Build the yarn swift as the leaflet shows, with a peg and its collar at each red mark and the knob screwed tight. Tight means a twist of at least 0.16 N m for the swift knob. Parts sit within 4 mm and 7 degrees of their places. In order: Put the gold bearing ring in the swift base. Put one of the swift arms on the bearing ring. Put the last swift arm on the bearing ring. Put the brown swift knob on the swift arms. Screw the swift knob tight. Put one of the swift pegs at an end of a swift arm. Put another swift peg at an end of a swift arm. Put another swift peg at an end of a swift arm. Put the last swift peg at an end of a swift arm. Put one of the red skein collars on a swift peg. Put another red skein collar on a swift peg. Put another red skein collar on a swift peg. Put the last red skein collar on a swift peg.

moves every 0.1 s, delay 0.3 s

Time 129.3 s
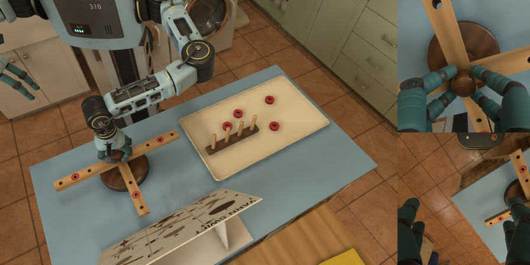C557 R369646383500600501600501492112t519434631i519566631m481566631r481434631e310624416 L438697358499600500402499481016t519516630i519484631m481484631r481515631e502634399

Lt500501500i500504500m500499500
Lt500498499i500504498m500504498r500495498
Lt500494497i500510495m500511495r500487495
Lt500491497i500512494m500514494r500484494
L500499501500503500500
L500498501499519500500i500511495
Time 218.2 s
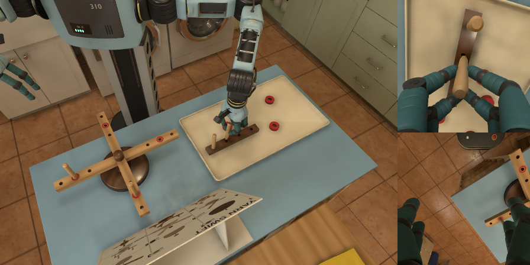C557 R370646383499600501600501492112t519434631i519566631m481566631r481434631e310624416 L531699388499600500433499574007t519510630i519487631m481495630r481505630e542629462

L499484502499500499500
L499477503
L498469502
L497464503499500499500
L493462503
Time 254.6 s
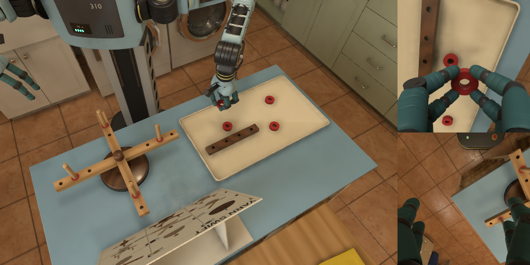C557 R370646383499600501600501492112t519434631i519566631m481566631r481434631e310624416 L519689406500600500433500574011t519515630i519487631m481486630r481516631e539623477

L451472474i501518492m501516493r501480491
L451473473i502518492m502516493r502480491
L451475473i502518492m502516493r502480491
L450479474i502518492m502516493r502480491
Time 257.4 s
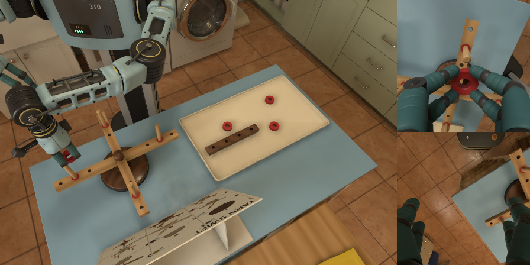C557 R369646383500600501600501492112t519434631i519566631m481566631r481434631e310624416 L408672342500600502433499574012t519515630i519487631m481486630r481516630e464628393

L500505499i502518492m502517492r502480491
Li502518492m502517492r502480491
Li502518492m502517492r502480491
Li502518492m502517493r502480491
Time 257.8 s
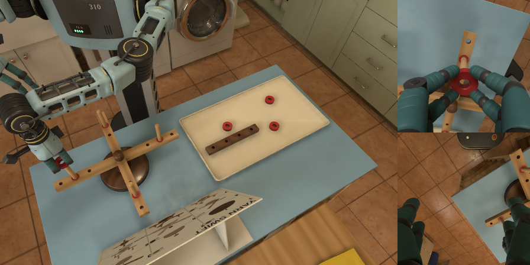C557 R369646383500600501600501492112t519434631i519566631m481566631r481434631e310624416 L405675340499600501433499574012t519515630i519487631m481486630r481516630e460628394

Li502518492m502516493r502480491
Li502518492m502516493r502480491
Li502518492m502517493r502480491
Li502518492m502517493r502480491
Li502518492m502517493r502480491
Li502518492m502517493r502480491
Li502518492m502517492r502480491
L503499502i502518492m502517492r502480491
L504500502i502518492m502517492r502480491
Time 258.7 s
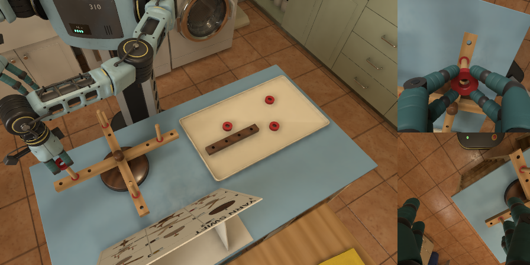C557 R369646383500600501600500492112t519434631i519566631m481566631r481434631e310624416 L405676340499600500433499574012t519515630i519487631m481486630r481516630e460628394

Li502518492m502517493r502480491
Li502518492m502517493r502480491
Li502518492m502517493r502480491
Li502518492m502517493r502480491
Li502518492m502517492r502480491
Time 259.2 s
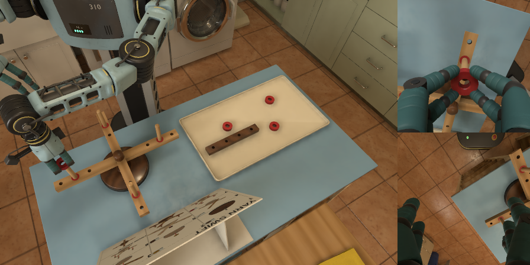C557 R369646383500600501600500492112t519434631i519566631m481566631r481434631e310624416 L406676340499600500433500574012t519515630i519487631m481486630r481516630e461629393

Li502518492m502517492r502480491
Li502518492m502517492r502480491
L501500502i502517492m502517493r502480491
L500501502i502517492m502517493r502480491
L500504502i502518492m502517493r502480491
L500505502i502518492m502517492r502480491
L501506502i502517492m502517492r502480491
L501506502i502517492m502517492r502480491
L502506501i502517492m502517493r502480491
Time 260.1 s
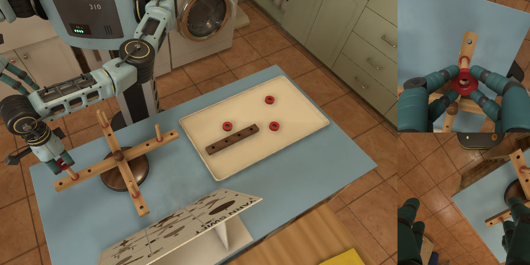C557 R369646383500600501600500492112t519434631i519566631m481566631r481434631e310624416 L406676340499600500433499574012t519515630i519487631m481486630r481516630e461629393

L502506501i502517492m502517493r502480491
L502505502i502517492m502517492r502480491
L501505502i502517492m502517492r502480491
Li502517492m502517492r502480491
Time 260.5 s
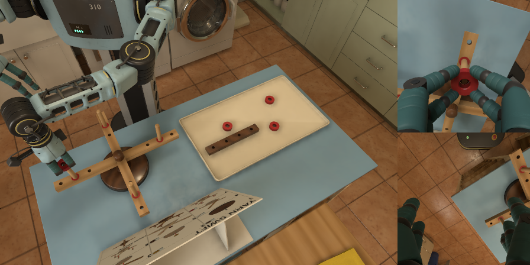C557 R369646383500600501600500492112t519434631i519566631m481566631r481434631e310624416 L406679340499600500433500574012t519515630i519487631m481486630r481516630e461630393

L501502502i502517493m502517493r502480491
Li502517493m502517493r502480491
Li502517493m502517493r502480491
Li502518492m502517492r502480491
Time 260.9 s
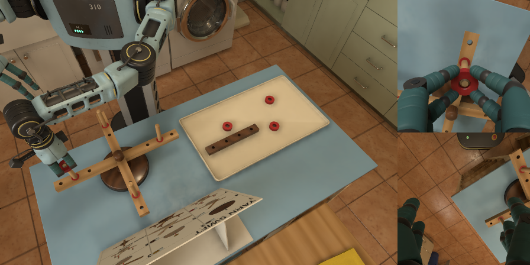C557 R369646383500600501600500492112t519434631i519566631m481566631r481434631e310624416 L406680340499600500433499574012t519515630i519487631m481486630r481516630e462631393

Li502518492m502517492r502480491
Li502518492m502517492r502480491
Li502518492m502517493r502480491
L501501501i502518492m502517493r502480491
L501503501i502518492m502517493r502480491
L501507501i502518492m502517492r502480491
L502511501i502518492m502517492r502480491
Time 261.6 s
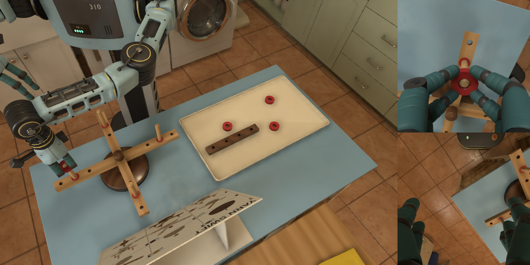C557 R369646383500600501600500492112t519434631i519566631m481566631r481434631e310624416 L406680340499600500433499574012t519515630i519487631m481486630r481516630e462631393

L501516502i502518492m502517492r502480491
L501519502i502518492m502517493r502480491
L500520502i502518492m502517493r502480491
L501520502i502518492m502517493r502480491
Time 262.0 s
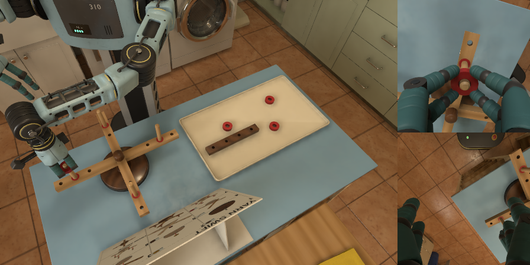C557 R369646383500600501600500492112t519434631i519566631m481566631r481434631e310624416 L406683340499600500433499574012t519515630i519487631m481486630r481516630e462633393

L501519502i502518492m502517492r502480491e498505500
L501519501i502518492m502517492r502480491
L501517501i502518492m502517492r502480491
L501515501i502518492m502517493r502480491
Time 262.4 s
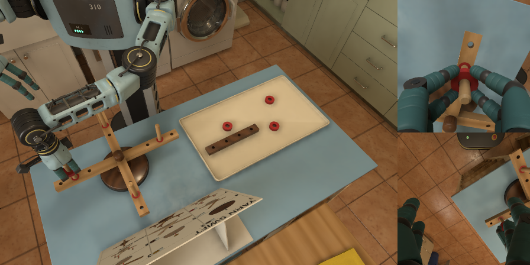C557 R369646383500600501600500492112t519434631i519566631m481566631r481434631e310624416 L406689340500600500433499574012t519515630i519487631m481486630r481516630e462635394

L501512501i502518492m502517493r502480491
L501509501i502518492m502517493r502480491
L501507501i502518492m502517492r502480491
L501504501i502518492m502517492r502480491
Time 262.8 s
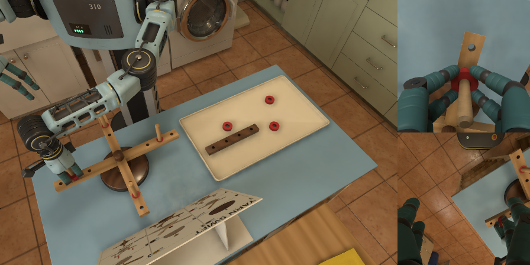C557 R369646383500600501600500492112t519434631i519566631m481566631r481434631e310624416 L406695340499600500433499574012t519515630i519487631m481486630r481516630e462637394

L501502501i502518492m502517492r502480491
L501501501i502518492m502517493r502480491
Li502518492m502517493r502480491
Li502518492m502517493r502480491
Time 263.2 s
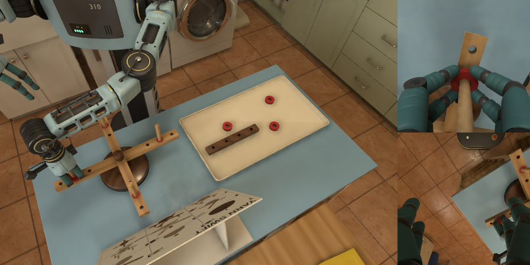C557 R369646383500600501600500492112t519434631i519566631m481566631r481434631e310624416 L406697340499600500433499574012t519515630i519487631m481486630r481516630e461638394

Li502518492m502517492r502480491
Li502518492m502517492r502480491
Li502518492m502517492r502480491
Lt500495498i501510496m501510496r501489496
Lt500499500i500501500m500501500r500499500
Lt500502500i500498500m500498500r500502500
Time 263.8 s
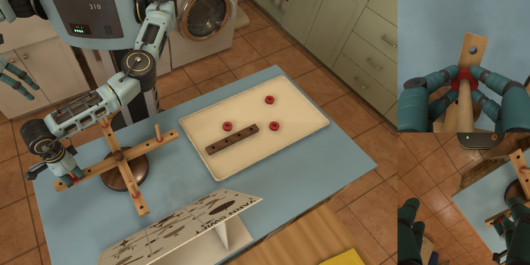C557 R369646383500600501600500492112t519434631i519566631m481566631r481434631e310624416 L406698340499600500433499574012t519515630i519487631m481486630r481516630e461638394

Lt500504500i500496500m500496500r500504500
Lt499508500i500489500m500491500r500507500
Lt499510500i500488499m500490500r500508500
Lt500506501i500491500m500493500r500506500
Li500497500r500502500
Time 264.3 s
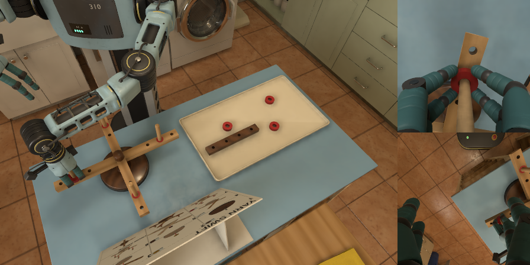C557 R369646383500600501600500492112t519434631i519566631m481566631r481434631e310624416 L406698340499600500433499574019t519518630i519483631m481482631r481520631e461638394

hold
hold
hold
L501497502
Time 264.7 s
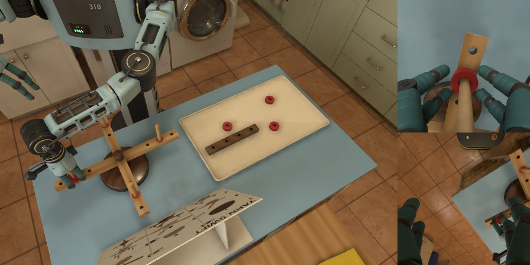C557 R369646383500600501600500492112t519434631i519566631m481566631r481434631e310624416 L406698340499600500433499574035t519526631i519475631m481475631r481525631e461638394

L501493502
L501487502
L501479502
L501470501
L501462501
L501456500
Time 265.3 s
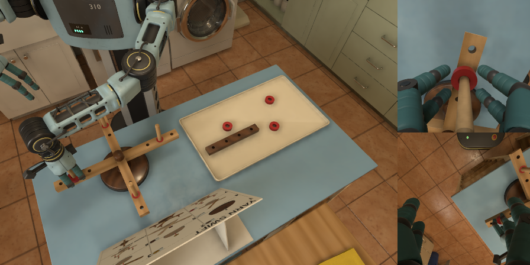C557 R369646383500600501600500492112t519434631i519566631m481566631r481434631e310624416 L406695340499600500433500574034t519525631i519475631m481475631r481525631e462637394

L501454500
L501460501
L501469502
hold
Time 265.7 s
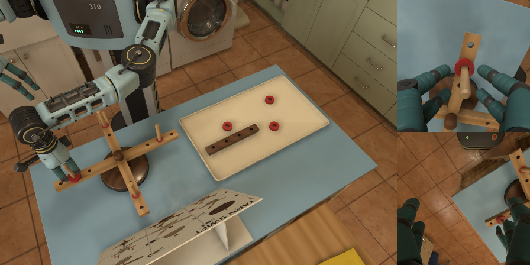C557 R369646383500600501600500492112t519434631i519566631m481566631r481434631e310624416 L406682340499600500433500574034t519525631i519475631m481475631r481525631e461631393

L501490502
hold
hold
hold
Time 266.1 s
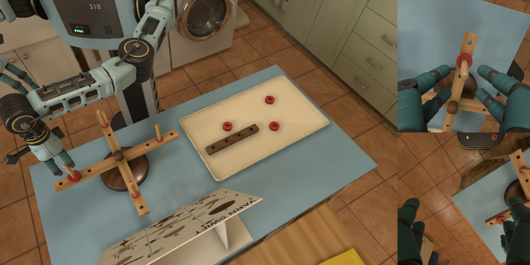C557 R369646383500600501600500492112t519434631i519566631m481566631r481434631e310624416 L406674340499600500433499574034t519525631i519475631m481475631r481525631e461628394

hold
L506498503
L512497507
L522495512
L530494517e540501496
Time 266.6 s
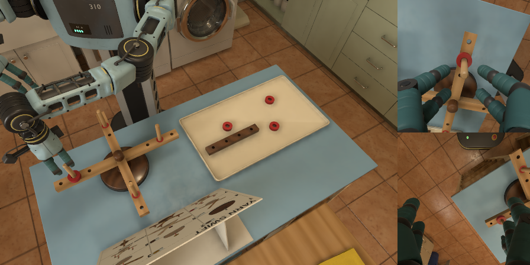C557 R369646383500600501600500492112t519434631i519566631m481566631r481434631e310624416 L406674340499600500433499574034t519525631i519475631m481475631r481525631e460628394

L541494521e552503499
L549495525e560504503
L554496528e562505507
L556497529
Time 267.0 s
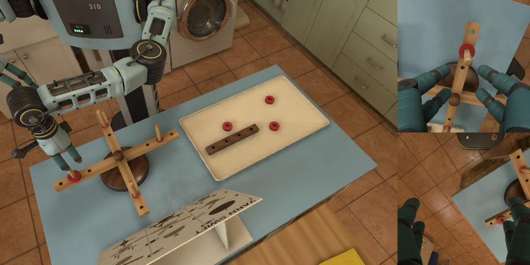C557 R369646383500600501600500492112t519434631i519566631m481566631r481434631e310624416 L414672344499600499433500574034t519525631i519475631m481475631r481525631e473629392

L556498530
L557498530
L556498530
L556499530
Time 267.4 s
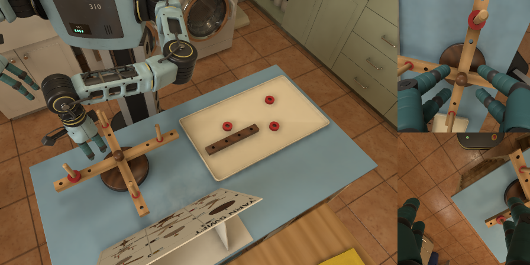C557 R369646383500600501600500492112t519434631i519566631m481566631r481434631e310624416 L428671351499600499433500574034t519525631i519475631m481474631r481525631e489630394

L555500531
L556500531
L556501531
L557502530e542498541
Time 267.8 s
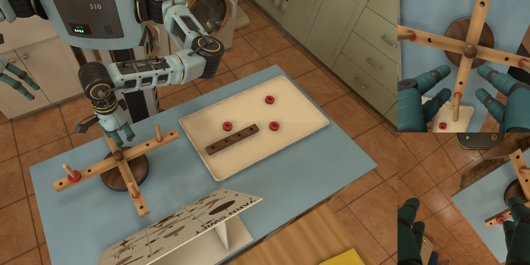C557 R369646383500600501600500492112t519434631i519566631m481566631r481434631e310624416 L448671361499600499433500574034t519525631i519475631m481474631r481525631e511632404

L556502529e541495545
L555501529
L555501530
L555502530
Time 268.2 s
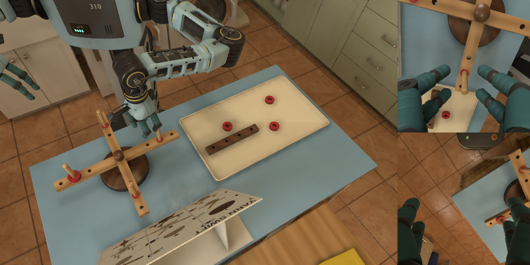C557 R369646383500600501600500492112t519434631i519566631m481566631r481434631e310624416 L466672371499600499433500574034t519525631i519475631m481474631r481525631e526632417

L553506530
L551511528501502499500
L549518526501503499500
L547524524501504499500
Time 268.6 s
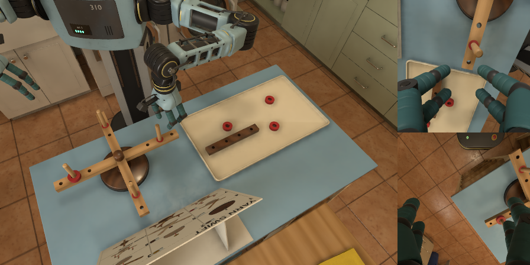C557 R370646383500600501600501492112t519434631i519566631m481566631r481434631e310625416 L481672378499600499433500574034t519525631i519475631m481474631r481525631e534631430

L545530524501505500500
L544534524501506500500
L543536524500506500500
L543538523500506499500
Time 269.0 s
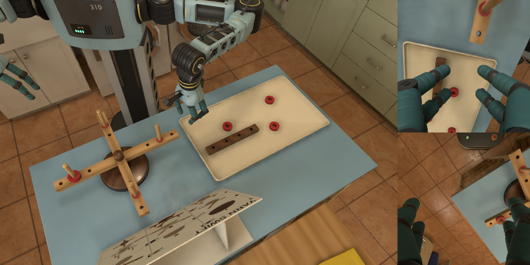C557 R370646383500600501600501492112t519434631i519566631m481566631r481434631e310625416 L497678386499600500435500576034t519525631i519475631m481474631r481525631e540630447

L542537524500506499500
L541537524500506499500
L539535523500506499500
L536533522
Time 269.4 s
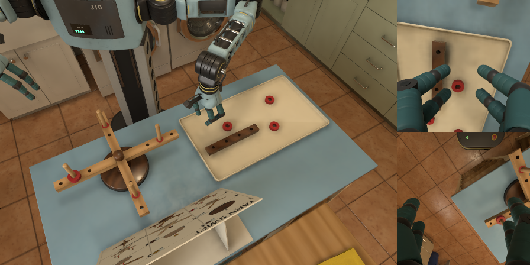C557 R370646383500600501600501492112t519434631i519566631m481566631r481434631e310625416 L513692394499600501441499581034t519525631i519475631m481474631r481525631e541627465

L531530519499503500500
L526528515499502500500
L519525510
L513522507
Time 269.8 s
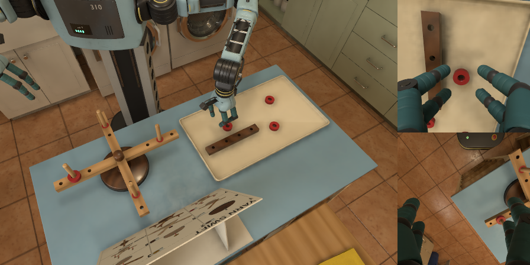C557 R370646383500600501600501492112t519434631i519566631m481566631r481434631e310625416 L524702400499600501446499584034t519525631i519475631m481474631r481525631e541624471

L507519504
L503515502
L501511501
L500508501
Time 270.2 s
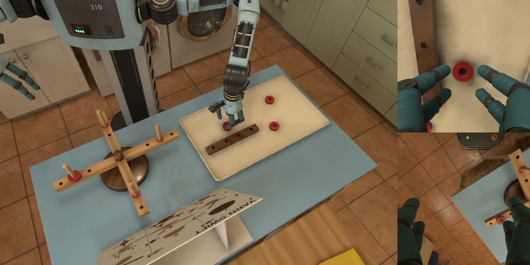C557 R370646383499600501600501492112t519434631i519566631m481566631r481434631e310625416 L530710403499600500447499585034t519525631i519475631m481474631r481525631e540623473

hold
hold
hold
hold
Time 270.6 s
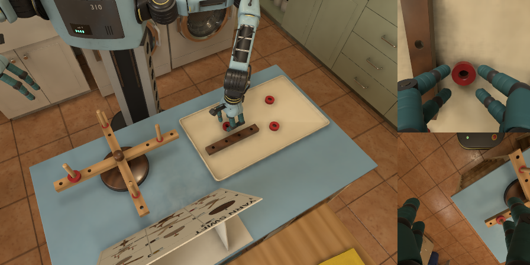C557 R370646383499600501600501492112t519434631i519566631m481566631r481434631e310625416 L531714403499600500447499585034t519525631i519475631m481474631r481525631e540624472

hold
hold
L498499500
hold
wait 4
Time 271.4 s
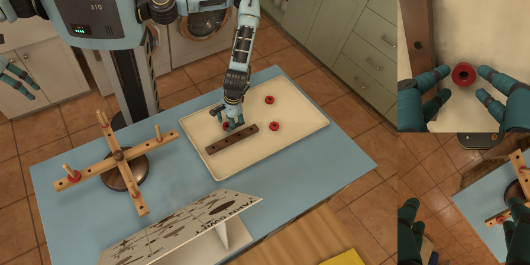C557 R370646383499600501600501492112t519434631i519566631m481566631r481434631e310625416 L530714403499600500447499585034t519525631i519475631m481474631r481525631e540624471

L499501500
L498503500
L498505500
L498506501
L498506501
L499507501
L499506501
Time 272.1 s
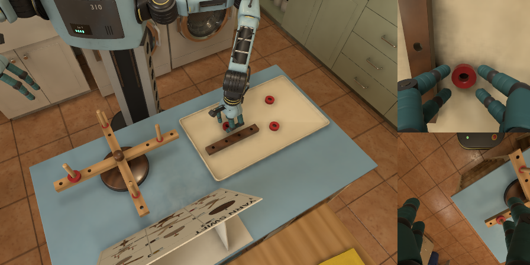C557 R370646383499600501600501492112t519434631i519566631m481566631r481434631e310625416 L530715403499600500447499585034t519525631i519475631m481474631r481525631e541624471

L499505501
L499503501
hold
hold
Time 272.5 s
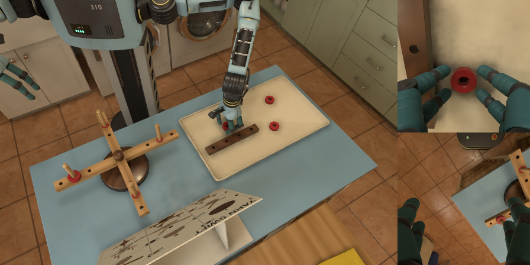C557 R370646383499600501600501492112t519434631i519566631m481566631r481434631e310625416 L530718403499600500447499585034t519525631i519475631m481474631r481525631e541625469

hold
Lt500495500i500505500m500504500r500495500
hold
Lt500495500i500505500m500504500
Lt500495500i500506500m500504500r500495500
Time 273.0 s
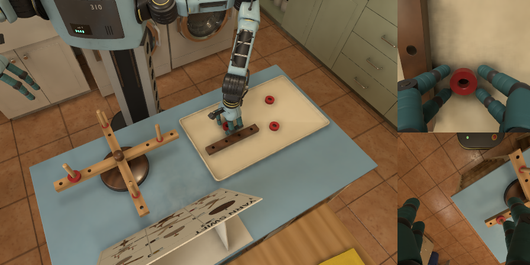C557 R370646383499600501600501492112t519434631i519566631m481566631r481434631e310625416 L530719403499600500447499585034t519525631i519475631m481475631r481525631e541625469

Lt500495500i500505500m500504500r500496500
Lt500495500i500505500m500504500r500496500
Lt500495500i500506500m500504500r500495500
Lt500497500i500501500m500504500r500501500
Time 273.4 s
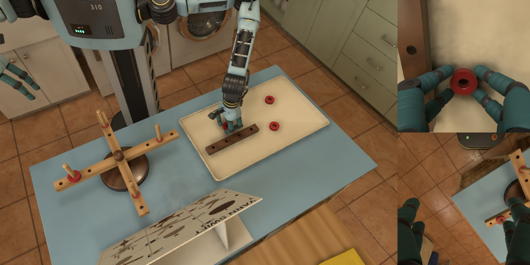C557 R370646383499600501600501492112t519434631i519566631m481566631r481434631e310625416 L530719403499600500447499585022t519519631i519481631m481479631r481519631e541625469

Lt500497499i500505498m500504499r500496499
Lt500493497i500512495m500511496r500488496
Lt500488495i500520491m500517493r500480492
Lm500518492r500481491
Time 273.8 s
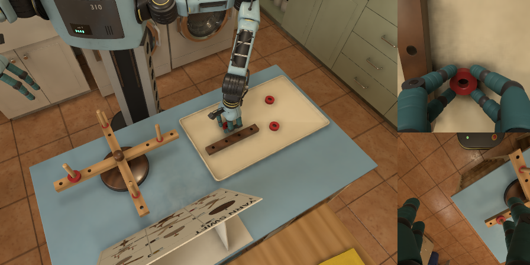C557 R370646383499600501600501492112t519434631i519566631m481566631r481434631e310625416 L530718403499600500447499585015t519515631i519484632m481481631r481517631e541625469

Lt499489495m500517493r500482492
hold
Lm500515494
hold
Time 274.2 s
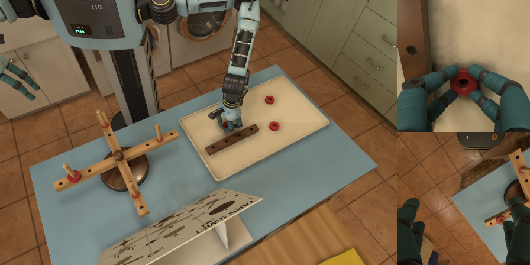C557 R370646383499600501600501492112t519434631i519566631m481566631r481434631e310625416 L530719403499600500447499585012t520513630i519486631m481484630r481515631e541625469

hold
L500498501
L500497501
L499494501
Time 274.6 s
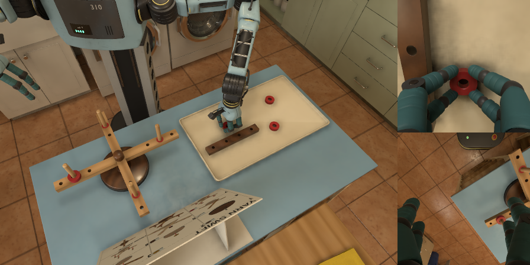C557 R370646383499600501600501492112t519434631i519566631m481566631r481434631e310625416 L530719403499600500447499585011t519513630i519485631m481484630r481515630e541625469

L499492501
L499490501
L500489500
L500489500
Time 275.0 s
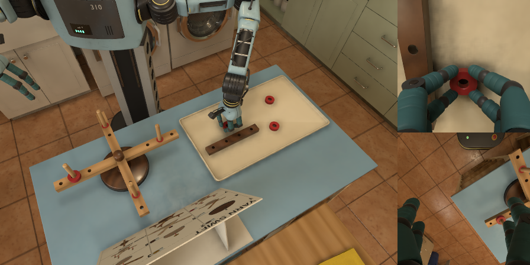C557 R370646383499600501600501492112t519434631i519566631m481566631r481434631e310625416 L530718403499600500447499585011t519513630i519485631m481484630r481515630e541625469

L499489500
L499489501
L499489502
L499490501
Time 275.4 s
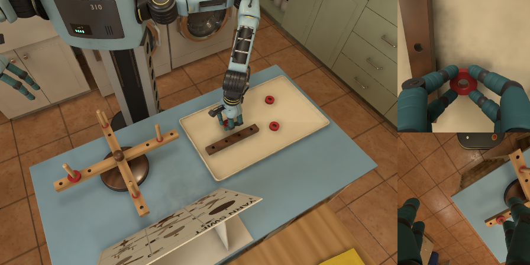C557 R370646383499600501600501492112t519434631i519566631m481566631r481434631e310625416 L530714403499600500447500585011t519513630i519486631m481484630r481515630e541624471

L499492500
hold
hold
hold
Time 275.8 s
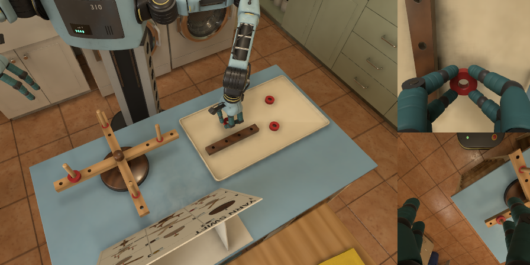C557 R370646383499600501600501492112t519434631i519566631m481566631r481434631e310625416 L530711403499600500447500585011t519513630i519486631m481484630r481514630e540623472

Lt499491496i500519491m500517493r500485493
hold
hold
L499496500500499500500t499490496i500518492
L497492498500497500500
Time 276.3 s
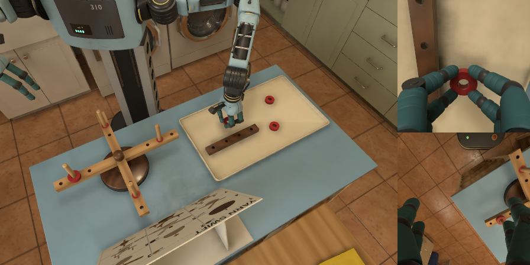C557 R370646383499600501600501492112t519434631i519566631m481566631r481434631e310625416 L530711402499600500447499585011t519513630i519486630m481484630r481514630e540623472

L494485496500494500500
L490479493500491500500
L485472488500489500500
L481467483500489500500
